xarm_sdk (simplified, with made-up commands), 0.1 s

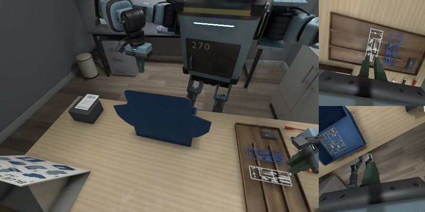R 378 -239 232, 0 0 -100, 0 -100 0, 0. L 515 386 118, 4 -15 -99, -97 -25 0, 13. Base. Camera 877 153 602, -61 -38 -70, -48 88 -7
right.set_servo_cartesian([377.8, -238.8, 231.8, -180.0, 0.0, -0.1])
right.set_gripper_position(0)
left.set_servo_cartesian([515.3, 385.8, 117.9, 179.9, -9.1, -75.3])
left.set_gripper_position(101)
base.move(0.0, 0.0, 0.0)

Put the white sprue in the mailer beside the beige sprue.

right.set_servo_cartesian([377.8, -238.6, 231.8, -180.0, 0.0, -0.1])
right.set_gripper_position(3)
left.set_servo_cartesian([515.4, 383.9, 113.4, 179.9, -8.9, -75.2])
left.set_gripper_position(410)
